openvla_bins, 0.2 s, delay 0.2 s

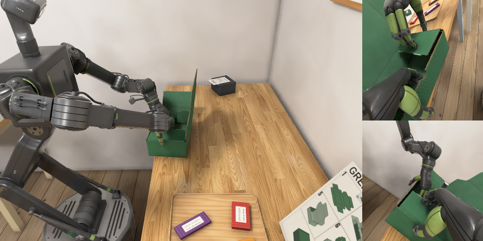R -80 64 1093, 6 68 73, 2 -73 68, 58, tips 15 10 124, 21 85 126, 4 83 125, -13 79 121, -28 81 110. L -106 46 1257, -5 79 62, -74 -44 51, 72, tips 15 -3 124, 21 -91 125, 4 -89 125, -12 -92 122, -27 -93 108. Base. Camera 1543, -5 -84 -55

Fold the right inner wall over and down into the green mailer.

128 128 128 128 128 128 152 128 128 128 128 128 128 128 128 128 128 128 128 128 128 128 128 128 128 128 128 128 195 128 128 128 128 128 128 128 127 127 128 128 128 128 128 128 128 128 128
